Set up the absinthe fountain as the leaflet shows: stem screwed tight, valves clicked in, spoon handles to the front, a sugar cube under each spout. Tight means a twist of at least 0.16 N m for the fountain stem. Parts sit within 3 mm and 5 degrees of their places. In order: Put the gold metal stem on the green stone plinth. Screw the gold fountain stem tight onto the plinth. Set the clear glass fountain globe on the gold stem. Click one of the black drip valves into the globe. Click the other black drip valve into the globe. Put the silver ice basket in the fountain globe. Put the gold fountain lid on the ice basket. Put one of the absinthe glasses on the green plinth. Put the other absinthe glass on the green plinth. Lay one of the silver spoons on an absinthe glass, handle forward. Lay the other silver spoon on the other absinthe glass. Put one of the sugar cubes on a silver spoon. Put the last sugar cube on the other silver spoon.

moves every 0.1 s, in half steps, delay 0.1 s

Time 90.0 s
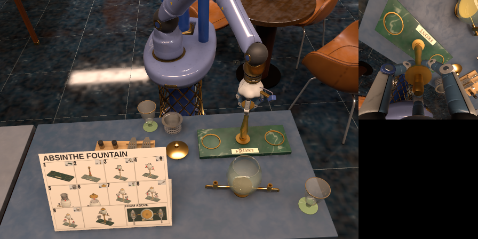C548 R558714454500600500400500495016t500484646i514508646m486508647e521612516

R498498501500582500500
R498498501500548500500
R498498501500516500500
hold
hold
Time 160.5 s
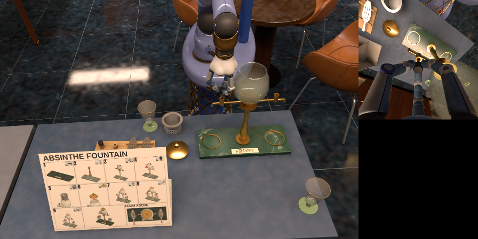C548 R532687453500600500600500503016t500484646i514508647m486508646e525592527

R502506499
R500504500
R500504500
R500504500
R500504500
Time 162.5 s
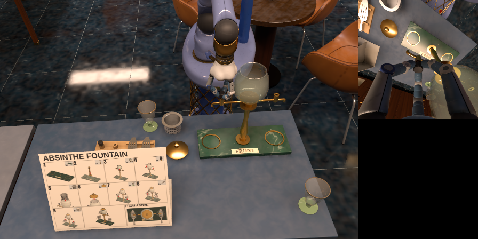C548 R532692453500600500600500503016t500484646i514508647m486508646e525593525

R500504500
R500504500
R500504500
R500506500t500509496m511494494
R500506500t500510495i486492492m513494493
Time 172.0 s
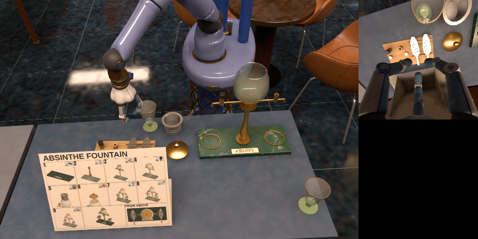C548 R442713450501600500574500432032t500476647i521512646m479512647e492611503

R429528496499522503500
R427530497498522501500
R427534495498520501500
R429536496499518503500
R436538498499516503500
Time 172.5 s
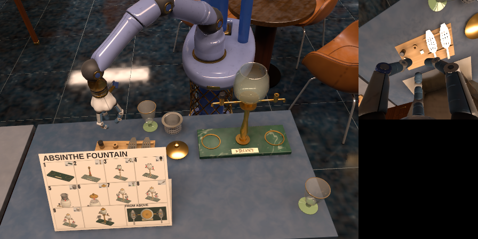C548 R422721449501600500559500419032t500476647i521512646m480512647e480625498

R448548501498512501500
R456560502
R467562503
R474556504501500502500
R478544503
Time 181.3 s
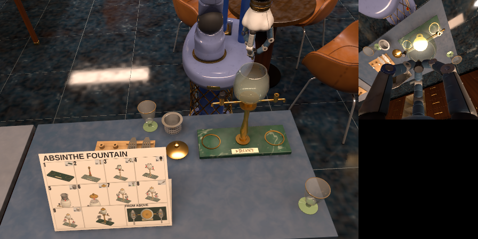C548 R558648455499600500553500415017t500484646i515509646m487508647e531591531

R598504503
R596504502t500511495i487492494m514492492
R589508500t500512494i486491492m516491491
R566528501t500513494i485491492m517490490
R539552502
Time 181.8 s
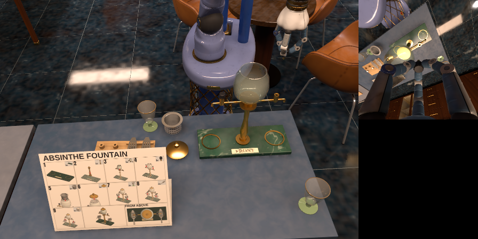C548 R585650456499600500553501415016t500484646i515508646m487508647e539595521

R511574503
R494586502
R486594503
R484592501
R484578501
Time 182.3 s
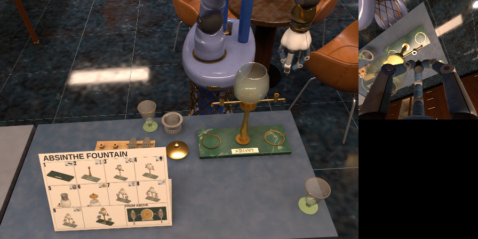C548 R587672456500600500553500415016t500485646i515509646m487508647e539595520

R481564500
R481546500
R485532499
R491516499t500510495i488492493m514492492
Rt500508496i490493495m512493494
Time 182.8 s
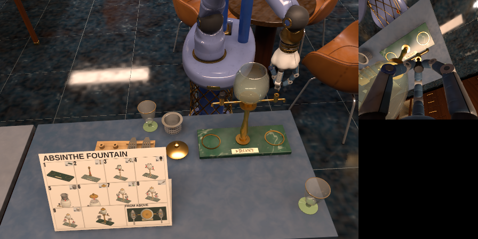C548 R582686456500600500553500415016t500485646i515509646m487508647e539596519

R500500500
hold
Rt500509496
R499502498
R501506496
R500508494
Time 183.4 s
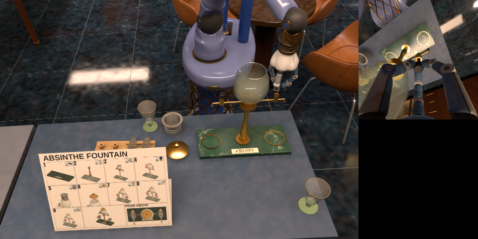C548 R582687456500600500553500415017t500484646i515508646m486508647e539596518

R499506496
R500504500
R501504502
R500506500
R500504500
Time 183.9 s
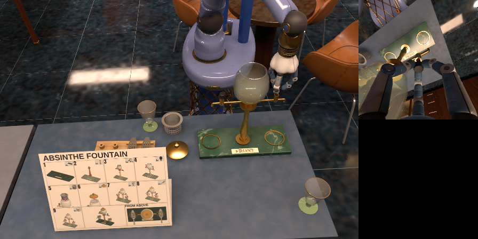C548 R582688455500600500553500415017t500484646i515508646m486508647e539596517

R500504500
R500504500
R500506500
R500506500
R500504500
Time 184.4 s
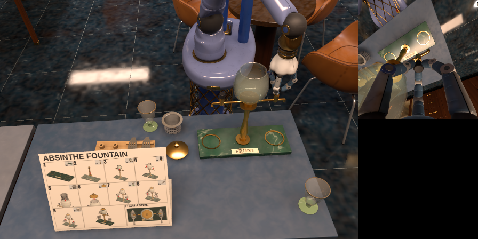C548 R582690455500600500553500415017t500484646i515508646m486508647e539597517

R499504498
R499504498
R500504500
R500504500
R500504500
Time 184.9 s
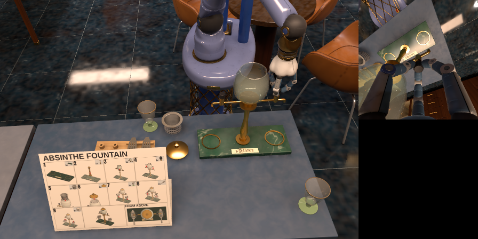C548 R582691455500600500553500415017t500484646i515508646m486508647e540597516

hold
hold
hold
R500502500t500514493i483490490m517490489
Rt500518490i478488486m522487485
R500502500i478487485m523487484
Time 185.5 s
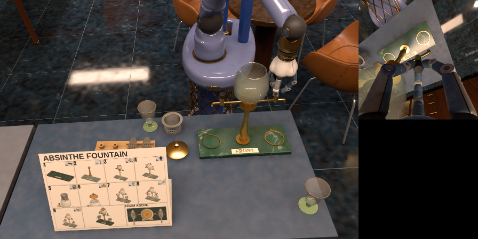C548 R582692455500600500553500415016t500484646i514508646m487508646e540597516

R500504500m523487485
Ri479487486
R501504502
R499504503
R498504501t500519490i478486485m524487484
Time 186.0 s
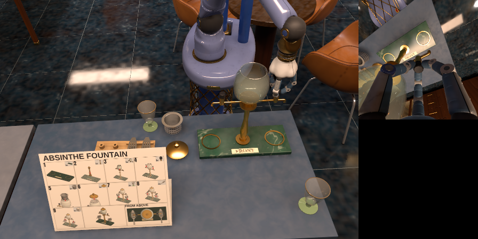C548 R582692455500600500553500415015t500485646i514508646m487508646e540597516

R497504499t500521488i475485482m527485481
R500506500t500523486i472483479m530483477
R500506500t500524485i471482477m531482476
R500506500
R500508500
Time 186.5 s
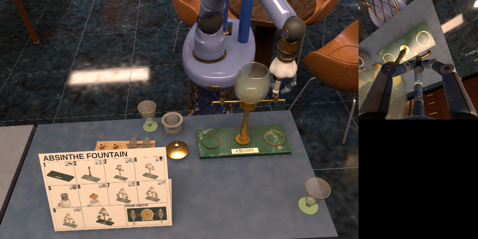C548 R583693455500600500553500415015t500485645i514508646m487508646e540597516

hold
R499508498
R498510501
R498510501
R498510501500500500500
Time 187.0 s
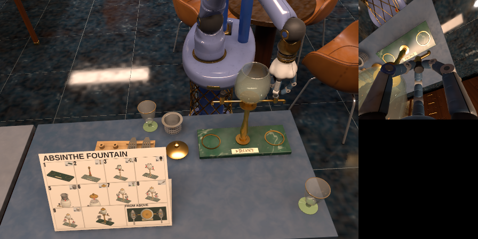C548 R583694455500600500553500415015t500486645i514508645m487508646e540597515

R498512501
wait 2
R497510499
R497508499
R497506499
R497504499
R497502499
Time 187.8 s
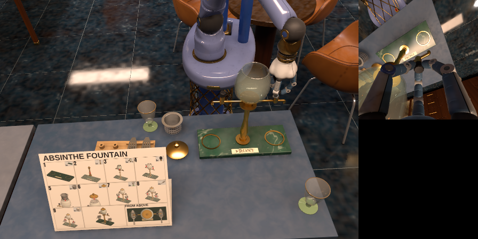C548 R583693455500600500553500415015t500486645i514508645m487508646e540597516

R498500501
R498498501
R497496499
R497496499
R500496500
R500496500t500521488i473484480m528484479
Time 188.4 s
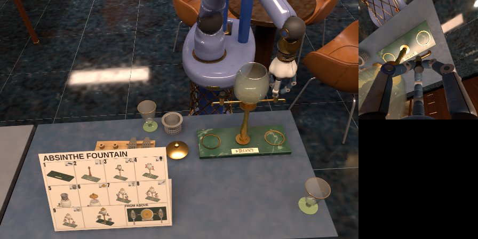C548 R582693455500600500553500415015t500485645i514508645m487508646e540597516

Rt500516492i479487486m523487485
Rt500519490i476485483m525486482
Rt500517491i479487486m523488485
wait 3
R500500500
R500502500t500513493i484490490m518490489
Rt500505498i494496497m506497497
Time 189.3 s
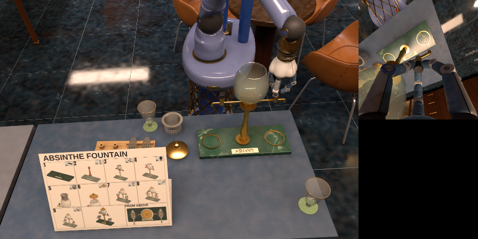C548 R582692455500600500553500415015t500485646i514508646m487508646e540597516

Rt500499500i501500500m499500500
Rt500499500i501501500m499501500
Rt500498500i501501500m499501500
Rt500498500i501501500m499501500
Rt500495500i504502500m494503500
Rt500495500i505503500
Ri504502500
Rt500498500i501501500m498501500
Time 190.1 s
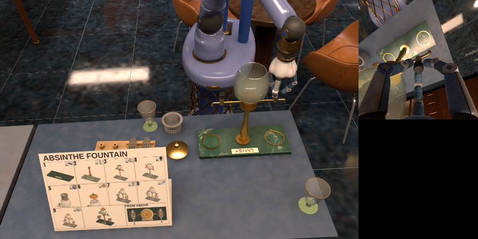C548 R582693455500600500553500415030t500478646i520511646m480511647e540597516

R500498500
R500490500
R501480502
R503466501
R503456501
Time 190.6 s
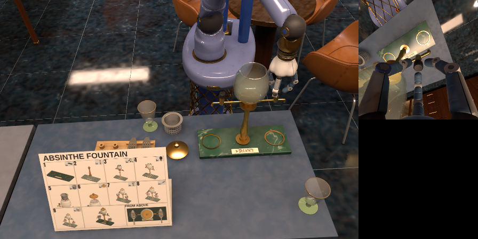C548 R582690455500600500553500415032t500476646i520512646m479512647e539596517

R506444500
R508434499
R513424500
R513416502
R513412500
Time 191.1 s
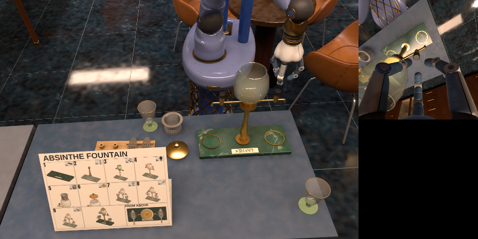C548 R585672455500600500553499415032t500476646i520512646m479512647e539595521

R506416498
R482438504500502500500
R463460510500504500500
R467480509
hold
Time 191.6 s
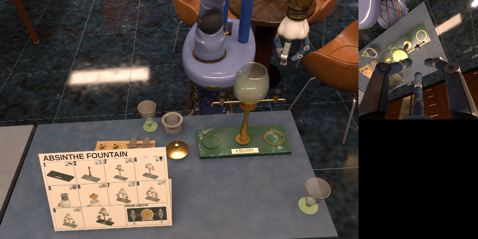C548 R581655457501600499552499414032t500476646i520512646m479512647e536593525

R499500498
hold
R492498503500502500500
R461498509501506502500
R427498516501508502500t500497500i503502500m497502500
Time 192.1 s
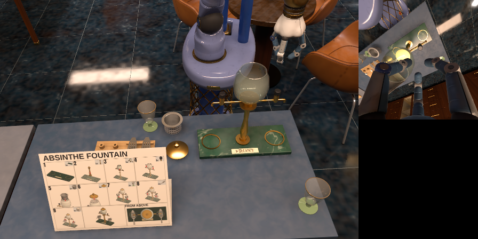C548 R579655457500600499551499414032t500476646i520512646m479512647e535592527

R412498521500508500500t500491500i508504500m493505500
R410500522500508500500t500486500i512507500m488507500
R411500519500510500500t500483500i515508500m485509500
R411500519501510502500t500482500i516509500m484509500
R410500522503510501500t500482500i517509500m484509500
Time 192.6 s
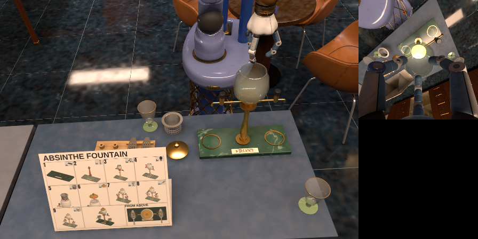C548 R556655462501600499543499410063t500460647i533519646m466520647e529589540

R411500523503510501500t500482500i517510500m484509500
R410500522501508502500t500487500i513508500m487507500
R411504519501508502500
R419522516501506502500
R429540513501504502500
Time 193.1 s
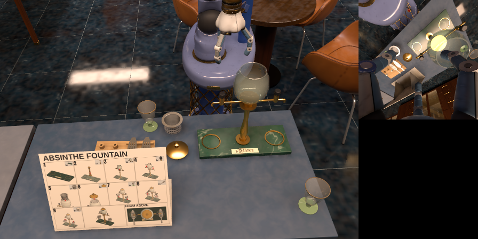C548 R533656468501600499536499407106t500439647i553531646m447530647e527589549

R432556512
R435562513
R437564515
R440566516
R439568512
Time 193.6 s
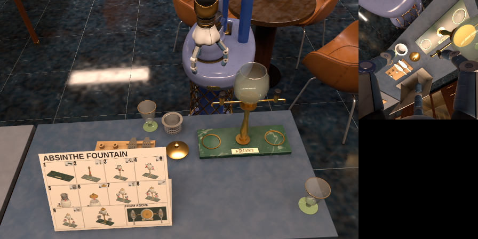C548 R515672471500600500535500406108t500438647i554531646m446531647e526589549

R438568510
R438568510
R439568512
R441568511
R442570511
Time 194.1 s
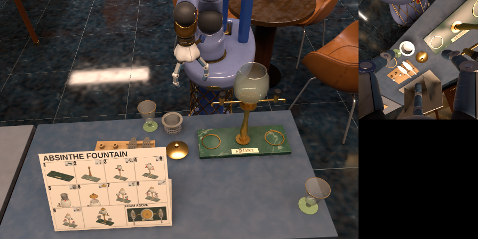C548 R498690474500600500535500406108t500438647i554531646m446531647e523590540

R450574508
R458578508
R464580506
R466586507
R470588504
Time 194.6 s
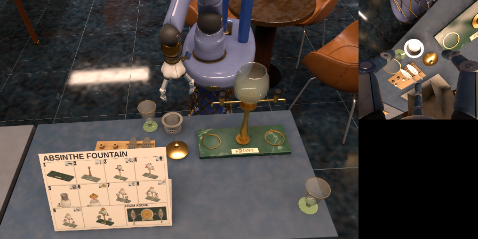C548 R486711477500600500535500406108t500438647i554531646m446531647e517593524

R475586502
R484578501
R491570499
R497558499e480528454
R500548500e486524465
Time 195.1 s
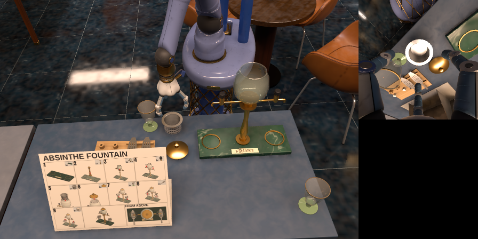C548 R481733477500600500535500406108t500438647i554531646m446531647e509601509

R501534502
R501524502
R500512500
hold
hold
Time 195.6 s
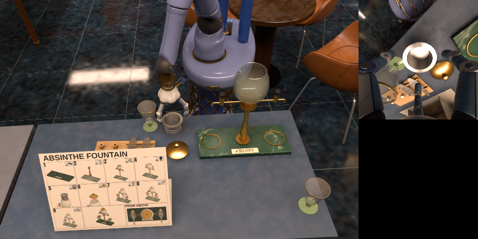C548 R482740477500600500535500406108t500438647i554531646m446531647e507604505

hold
R500504500
R500508500
R501512497
R501518497
